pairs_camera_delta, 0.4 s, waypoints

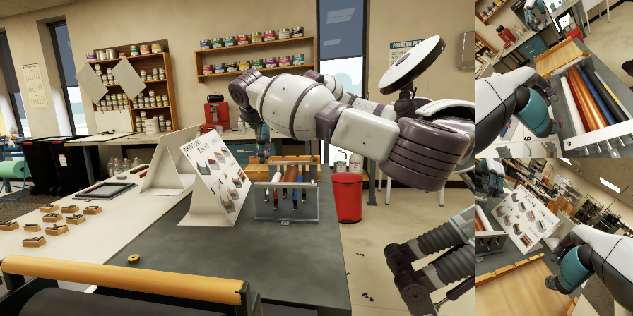R 240 -184 1372, -16 98 15, -94 -11 -32, 36, tips 21 30 153, 30 86 154, 6 86 154. L 85 -9 935, 9 97 23, -14 24 -96, 42, tips 21 -27 153, 34 -89 154, 9 -89 154. Base. Camera 401, -8 -97 -22

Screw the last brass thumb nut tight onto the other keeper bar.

R: position x=+0 y=+0 z=+0 grip=+1 thumb thumb_x=+0 thumb_y=+0 thumb_z=+0 | L: position x=-120 y=+32 z=-98 rotation rx=-2.6 ry=-23.9 rz=-5.2 grip=+1 thumb thumb_x=+0 thumb_y=+0 thumb_z=+0 index index_x=+0 index_y=+0 index_z=+0 middle middle_x=+0 middle_y=+0 middle_z=+0 | base forward=+0 left=+0 turn_left=+0.0
